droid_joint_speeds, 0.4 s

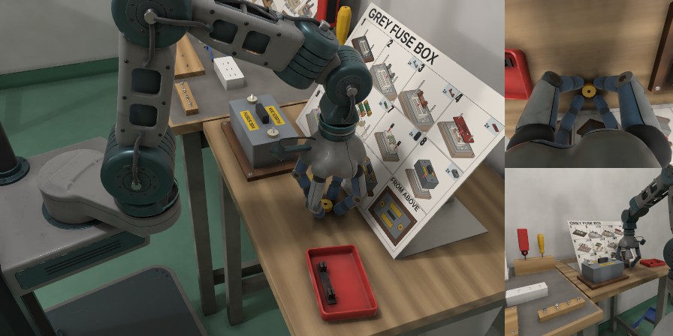R joints 55 -31 5 118 0 58 -52, 446 -266 21, 0 0 -100, 88 47 0, 33, tips 0 -26 157, 26 0 157, 0 26 157, -26 0 157. Torso joints 455. Base. Camera 29 -737 633, 37 66 -65, 87 -49 0

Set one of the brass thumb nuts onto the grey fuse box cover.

[0.00, 0.00, 0.01, 0.01, 0.00, -0.02, 0.00, 0.84, 0.000, 0.013, 0.000, -0.015, 0.000, 0.000, 0.000, -0.011, 0.000, 0.014, 0.000, 0.000, 0.000, 0.000, 0.000, 0.000]
